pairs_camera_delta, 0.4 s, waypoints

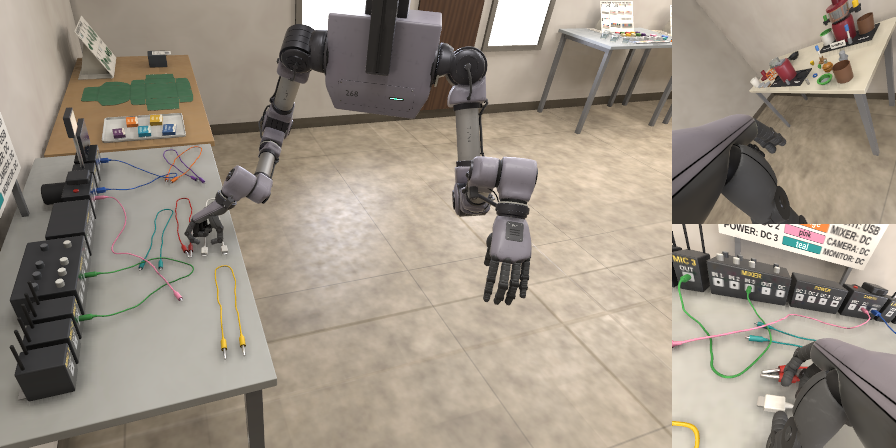R -392 62 1394, -3 97 25, -100 -4 6, 17, tips 16 24 108, 23 69 109, 5 43 74, -11 40 66, -27 38 59. L 328 116 983, -6 82 57, 19 -55 81, 96, tips 15 12 123, 26 -106 124, 5 -106 125, -16 -106 122, -40 -102 103. Base. Camera 897, 6 -82 -57

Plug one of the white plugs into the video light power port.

R: position x=-11 y=+2 z=+0 rotation rx=+0.1 ry=+0.0 rz=+0.1 grip=-1 thumb thumb_x=+0 thumb_y=+1 thumb_z=+0 index index_x=+0 index_y=+0 index_z=+0 middle middle_x=+0 middle_y=+0 middle_z=+0 ring ring_x=+0 ring_y=+0 ring_z=+0 little little_x=+0 little_y=+0 little_z=+0 | L: position x=+0 y=+0 z=+0 thumb thumb_x=+0 thumb_y=+0 thumb_z=+0 index index_x=+0 index_y=+0 index_z=+0 middle middle_x=+0 middle_y=+0 middle_z=+0 little little_x=+0 little_y=+0 little_z=+0 | base forward=+0 left=+0 turn_left=+0.0
